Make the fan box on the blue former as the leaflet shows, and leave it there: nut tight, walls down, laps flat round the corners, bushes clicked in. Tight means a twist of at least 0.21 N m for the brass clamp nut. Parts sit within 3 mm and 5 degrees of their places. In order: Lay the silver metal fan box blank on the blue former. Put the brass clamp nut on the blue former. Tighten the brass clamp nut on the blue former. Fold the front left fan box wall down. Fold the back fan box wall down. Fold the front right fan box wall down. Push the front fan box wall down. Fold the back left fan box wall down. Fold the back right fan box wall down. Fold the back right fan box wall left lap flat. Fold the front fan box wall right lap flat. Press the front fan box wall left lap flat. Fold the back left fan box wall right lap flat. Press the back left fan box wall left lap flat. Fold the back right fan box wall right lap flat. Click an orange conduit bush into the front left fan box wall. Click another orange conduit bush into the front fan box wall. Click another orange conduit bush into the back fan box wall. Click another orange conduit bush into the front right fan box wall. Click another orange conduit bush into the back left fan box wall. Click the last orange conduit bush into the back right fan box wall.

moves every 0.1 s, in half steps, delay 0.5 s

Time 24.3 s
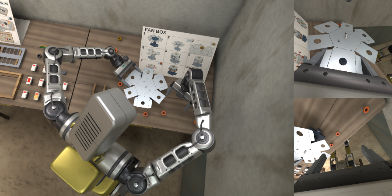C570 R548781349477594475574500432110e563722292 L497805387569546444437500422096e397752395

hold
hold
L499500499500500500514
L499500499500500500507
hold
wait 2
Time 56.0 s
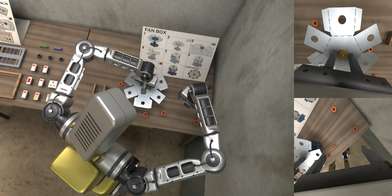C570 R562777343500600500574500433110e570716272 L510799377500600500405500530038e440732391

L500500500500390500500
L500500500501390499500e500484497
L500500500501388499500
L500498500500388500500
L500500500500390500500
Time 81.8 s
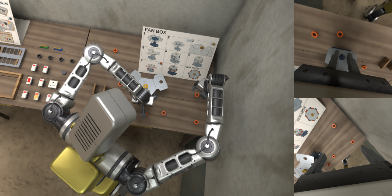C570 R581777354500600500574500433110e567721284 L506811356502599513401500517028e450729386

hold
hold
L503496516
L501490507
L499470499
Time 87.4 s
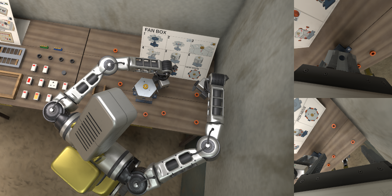C570 R582777354500600500574500432110e567721284 L526813383488599496536500407028e464738377

hold
L490500498
L500492500
L511466503
L518438505500504503500
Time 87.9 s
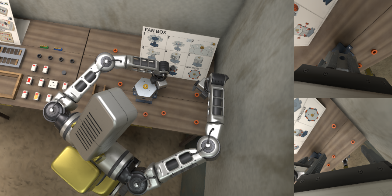C570 R582777355500600500574500432110e567721284 L524813383490599496536500407028e461737380

L517422501500518500500
L512420489500536500472e504454486
L513434470500562497500e506456486
L517458453500584497500
L519512440500592497500
L519562440500590497500
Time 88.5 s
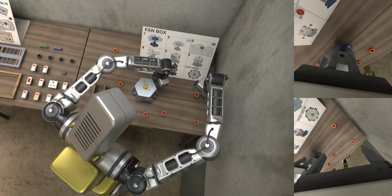C570 R581777355500600500574500433110e567721284 L526806384487599495535500406028e464735377

L510592457499574499500
L498592480499554499500
L486568499499532499500
L477538510500514500500
L472514514
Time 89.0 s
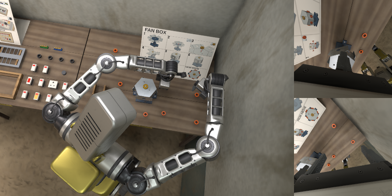C570 R581777354500600500574500433110e567721284 L531794374489599503476500403000e466727374

L472504511
L464502514
L455502516
L454502520
R493498504 L458502525
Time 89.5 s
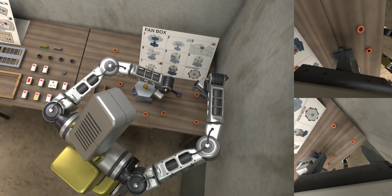C570 R581777355500600500574500433110e567721284 L529813369492599507437500423000e466736375

R496498504 L466502522
hold
R497496500 L472502520504496510500
hold
hold
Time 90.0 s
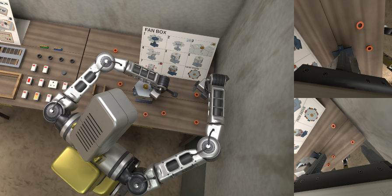C570 R582777354500600500574501432110e567721284 L526813370496600506436502423000e461734380

L481504514
L489504502
L497504481
L505502461
L503498449e520486480
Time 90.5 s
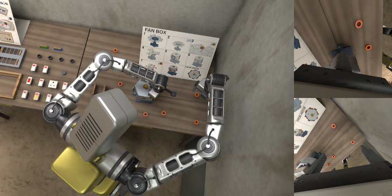C570 R582777354500600500574501433110e567721284 L525813370496600504436501423000e459734381

R503502497 L490498450e509484489
L478500472
L475500496
R497500503 L478500517
L480500526
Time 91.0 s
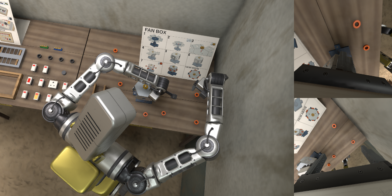C570 R581777355500600500574500433110e567721284 L525814366493600506437500422000e463735378

L480500534
L476500543
L473500545
R497498505 L470500551
R494498505
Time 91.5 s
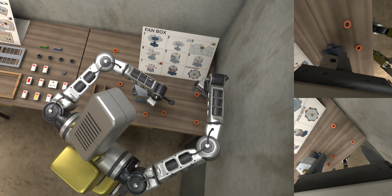C570 R581777354500600500574500432110e567721284 L521814360493600506437500423000e462732379

L473502532
L476502530
R499498501 L477502528
hold
L479502527
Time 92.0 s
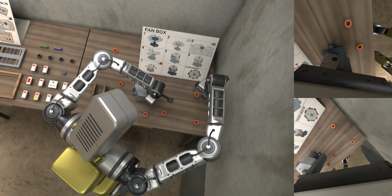C570 R582777354499600500574501432110e567721284 L520813362495600503436499423000e458732381

L483502520
L492502509
L498502489505490506500
L499502466503478503500
L476500452499456496500
R503500497 L445500453496436490500
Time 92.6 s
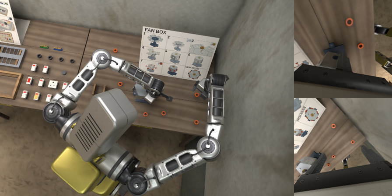C570 R582777354500600500574501433110e567721284 L519813363496600503436500423000e457732382

R501500499 L416500478495422486500e433464539
L405500505495418483500e417464542
R499500501 L409500527497420484500e407468540
L421500538499426487500
R499500501 L447500539500444492500
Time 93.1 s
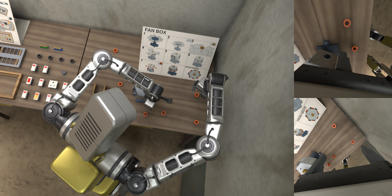C570 R581777355500600500574500433110e567721284 L516814356495600503457501410000e459731380

L473500532500464494500
L496500522500482497500
L515500516
L525500516
L524500518
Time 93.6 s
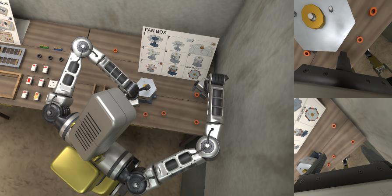C570 R581777354500600500574500433110e567721284 L493814360508600502525500403000e438722390

L530498522
L540496526
L545496529505500493500
L546496531
L544496519
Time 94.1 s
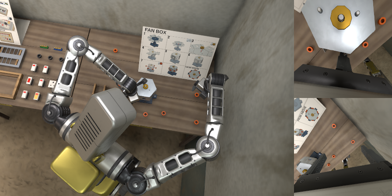C570 R581777354500600500574500433110e567721284 L493814364509600502536499407000e433723392

hold
hold
hold
L519496507
L504496507
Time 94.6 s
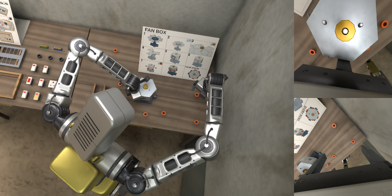C570 R581777355500600500574500433110e567721284 L496814368505600502536500407000e435724391

L481496509
L460498515e454486509
L453500523
L466500533
L490500533
L510500526
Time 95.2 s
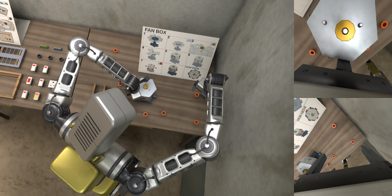C570 R581777354500600500574500432110e567721284 L496814368508600503536500407000e434724392

L523500511
L530500503
L537500499
L545500500
L548500500
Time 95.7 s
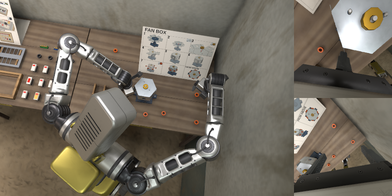C570 R581777355500600500574500433110e567721284 L487814375510599503536500407000e423722394

R507506499 L552500502
R510506499 L551500503
hold
R507504502
R501504504 L534500508
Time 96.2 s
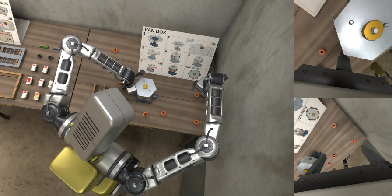C570 R580776355500600500574500433110e567721284 L490814376506600503536501407000e427723393

L531500507
L521498505
L508496506503498489500
L485494510502492493500
L468494521500480497500
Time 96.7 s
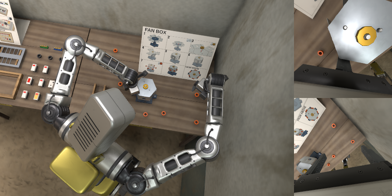C570 R581777354500600500574500433110e567721283 L492814376505600503536501407000e430724393

L469500546497456505500e473496503
R499500501 L490502573494434511500e496502501
R503500500 L524500583491422511500
L551500578488418511500
L567502563487422509500
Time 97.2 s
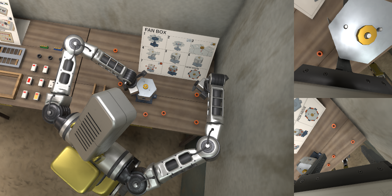C570 R582777354500600500574500432110e567721284 L492814376508600503538500407000e427723394

L573500545487430506500
L561500526491446502500
L543500510496464501500
L520500493499484501500
L505500479500496500500
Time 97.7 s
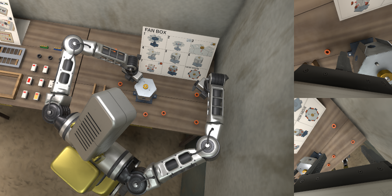C570 R581777355500600500574500432110e567721284 L493814394499600498583500444000e429726394

L503500473
L504500472
L505500466
L507500456
L507500451
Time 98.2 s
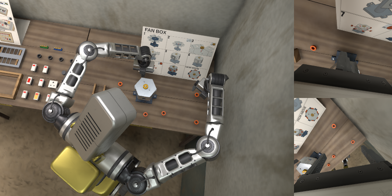C570 R581777355500600500574500433110e567721284 L506814399498599489599500484000e442732391

L507500448
L507500448
hold
hold
hold
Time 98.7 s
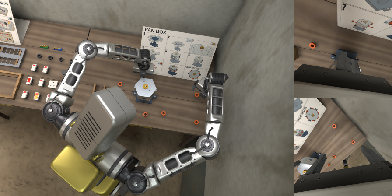C570 R581777355500600500574500433110e567721284 L506814397499600493599500486000e441730391

L504500478
R499498496 L510500491
L524500508
L535502527
L545502529
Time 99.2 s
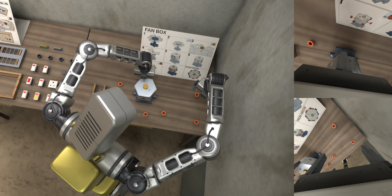C570 R582777355500600500574500432110e567721284 L507814394499600494599500485000e442729390

L546500513
L535500491
L515500478
L499500474
L489498475
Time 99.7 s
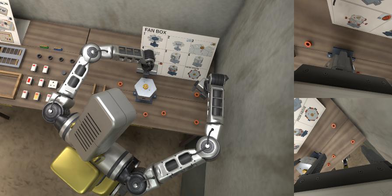C570 R581777354500600500574500432110e567721284 L512813396498600490599500484000e447733389

L485500468
L481502458
L479502452e491486502
L484502452
L492502461
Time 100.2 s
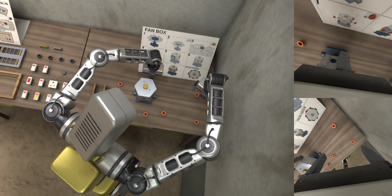C570 R581777355500600500574500433110e567721284 L519814395498600490599500484000e453736386

hold
L495502470
hold
L496502471
R499504493499496501500 L497502479
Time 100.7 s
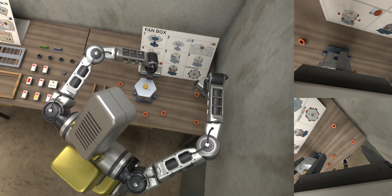C570 R581777355500600500574500433110e567721284 L516813393500600493599499485000e450731387

R499510487497488503500 L499500490
R500522482493468507500 L502496509
R500534476487448509460 L503484530493502501540
R502548472480430510460 L490464552493502501540
R503558465473418508460 L470446556491502502529
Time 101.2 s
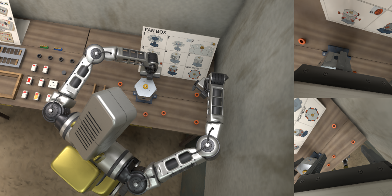C570 R581777355500600500574500433110e567721284 L516813392500600493599499485000e450731387

R505570458470410505472 L438438550484504503500
R510580454470410500500e498524513 L407442537477506504500
R511590455472410496500 L386470516470506505500
R514594458474414491500 L377504492466508507500
R513592464478428490500 L383544468461512511500
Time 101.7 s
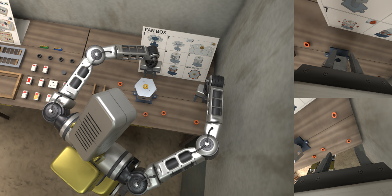C570 R582786349496599486596500471055e567725286 L515808400498599488599500483042e450733387

R511578474484444491500 L396570453460512512500
R506556486492466494500 L421580450462510512500
R503534495497482497500 L443574457468508510500
R501514499499494499500 L468556473481506506500
L484534485490504504500
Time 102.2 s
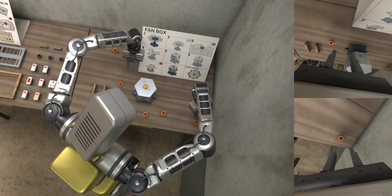C570 R585809337520592465587500549042e567733289 L488801404493593464597499477042e431731394

L495516494e507506499
R500500500 Le504494499
hold
hold
hold
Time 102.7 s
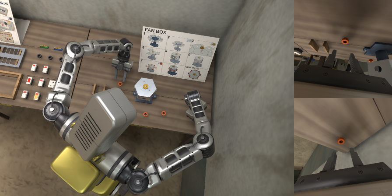C570 R586820334532588465573500568042e567738289 L472818394482579442595500470042e423744396

hold
hold
R499498499
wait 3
R500508500497500497500 L500508497496500501500
R501518499493500493500 L502518496491500502500
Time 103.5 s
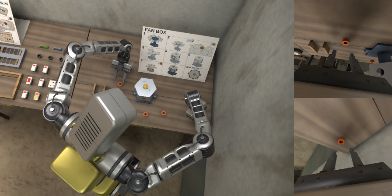C570 R586820334532588465574500568042e567738289 L471820393481579441595500469042e424744396

R500532497488500489500 L500530494484500506500
R502538496484500485500 L500538492480500507500
R502538496484500485500e478544533 L499538490480500507500
R503530497487500488500 L499532493483498505500
R501520499492500494500 L499520496490498504500
R500512500496500496500 L500510497496500501500
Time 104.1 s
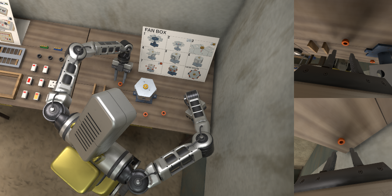C570 R586822334534587463574500568042e567739291 L471821393481577439595500469042e426746396

L501504499
L500502500
hold
hold
R501500499500500500460
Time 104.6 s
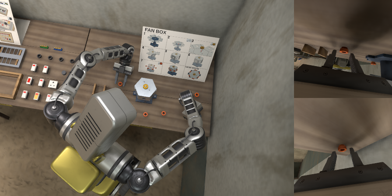C570 R586830333542577453574501567042e562748298 L471830391477565427595500470042e435758392

R501500499500500500460 L500498503
R500500500500500500475
hold
hold
L500500500500500500460
L500500500500500500460
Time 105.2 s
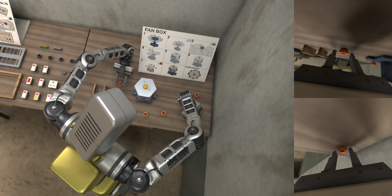C570 R586831333543577453574500567025e561749299 L471830391477565427595500470042e435759392

L500500500499500501474
hold
L501500499500500500500
hold
L500500500
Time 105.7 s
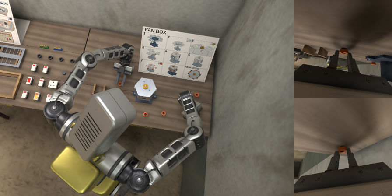C570 R586831333543577453574500567024e561749299 L471830391477565427595500470025e435759392

hold
hold
L500494500504502499500
L500488500510506493500
L500482500522512486500
L502476496534518478500
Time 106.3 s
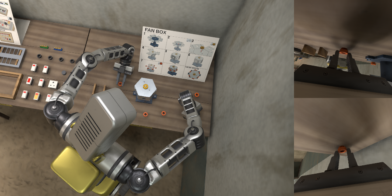C570 R586831333543577453574500567024e561749299 L471830391477564427595500470025e436759392

L505472490544524469500
L508470485546528462500
L511466477546532456500
L515462463545536449500
L521458449542540441500
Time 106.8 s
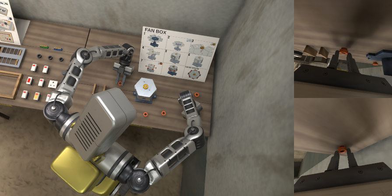C570 R586831333543577453574500567024e561749299 L471827391477574437593497464025e431753394

L531458435536544435500
L541462429533544435500
L548474433524538443500e466504495
L547486447517530456500e492512500
L536498471509520474500
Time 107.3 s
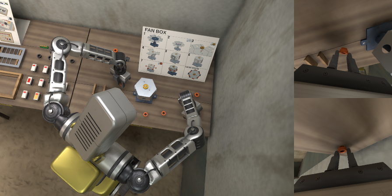C570 R586831333543577453574500567024e561749299 L474818385502598479575485435025e411735397

L522504488502510487500
L511504498
hold
hold
hold
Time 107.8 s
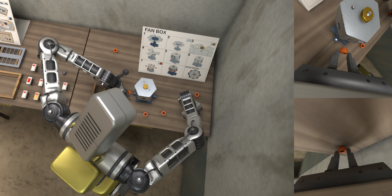C570 R586831333543577453574500567024e561749299 L485811369545589494538475411025e398733395

hold
L511504503
L524508506
L527508506
L521506505501500499500
L512502505
L507498505
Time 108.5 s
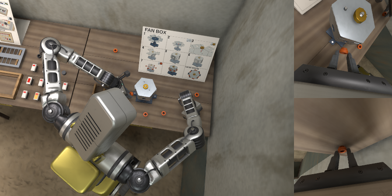C570 R586831333543577453574500567024e561749299 L488812368548588493535474410025e399735395

L504494504
L504492504
L504492504
L505494503
L508496503500500503500
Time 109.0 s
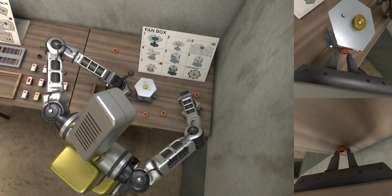C570 R586831333543577453574500567024e561749299 L493813370548588493535474410025e405736396

L512498505498502504500
L515502508497502508500
L518502508497502508500e530486500
L515500508498502504500
hold
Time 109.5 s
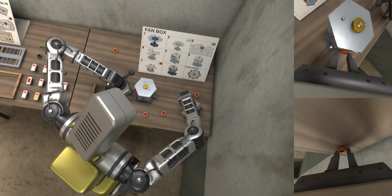C570 R586831333543577453574500567024e561749299 L493812370547588493535474410025e405735396

hold
L508500506
L503500503501498499517
L503500503501498499500
hold
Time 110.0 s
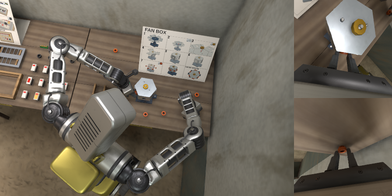C570 R586831333543577453574500567024e561749299 L494813370540591489534474410025e410732396

hold
hold
hold
R494492500501502501500 L496496498
R483482502505504506500 L487494498500504500500
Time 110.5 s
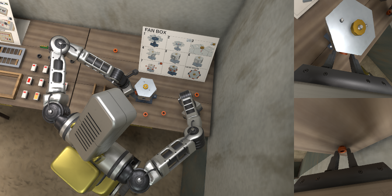C570 R586831333543577453574500567024e561749299 L494813371540591489535474410042e410732396

R459468505516512512500 L473490503500514508500
R429458507526522520500 L460486515499526520500
R399456513537532526500 L453484537501546534500e500500500
R376460517546540531500 L448486559502562544500
R361464522555544531500 L443492586507574550500
R356466524561544529500 L444494612516580550500
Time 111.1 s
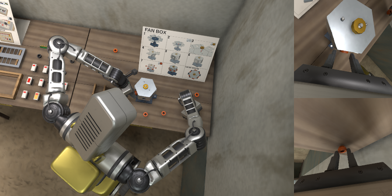C570 R584828333540579454575500566024e562747298 L493812371539591489533474409042e409732396

R355470530565546522500 L446500632524580548500
R358474533566546516500 L449504644529576544500
R361480536564544512500 L455508650532570536500
R367482541563542508500e490540531 L460512651534566529500e517504498
R386488543555536505500 L465520650535564525500e507518502
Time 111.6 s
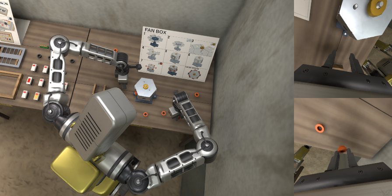C570 R553817338508598484593499538024e570739284 L479809386497599483491483402042e411731396

R408494544547530501500 L470526647534562520500e494536505
R438502539531520499500 L476532629530552516500e486540505
R466504528517512501500 L481534605525542510500e488540505
R488504513 L489530572518528505500e489532502
L495524539511516501500e491526502
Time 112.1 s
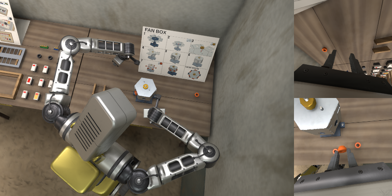C570 R517811347502592540600499498024e572743279 L467810424466591523435494424042e422730396

R500500500501500499500 L498514515e491518502
L498506504503502500500
hold
hold
hold
